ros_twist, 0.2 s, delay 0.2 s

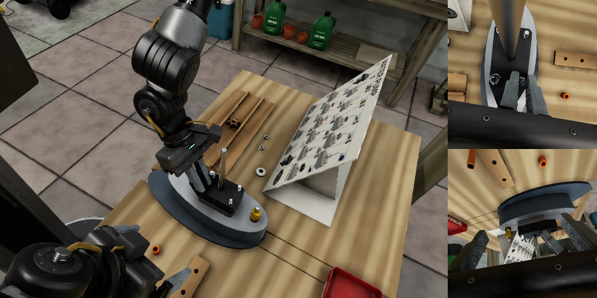R 466 -7 992, 17 56 -81, -96 29 0, 110. L 473 173 947, 42 -13 -90, -28 -96 0, 12. Base. Camera 602 -128 1468, -18 61 -77, 94 34 5

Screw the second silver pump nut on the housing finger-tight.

right_twist: {linear: {x: 0.000, y: 0.000, z: 0.000}, angular: {x: 0.00, y: 0.00, z: 0.00}}
right_gripper: {position: 0.110}
left_twist: {linear: {x: -0.001, y: 0.004, z: 0.000}, angular: {x: 0.00, y: 0.00, z: -0.76}}
left_gripper: {position: 0.000}
cmd_vel: {linear: {x: 0.000, y: 0.000}, angular: {z: 0.00}}
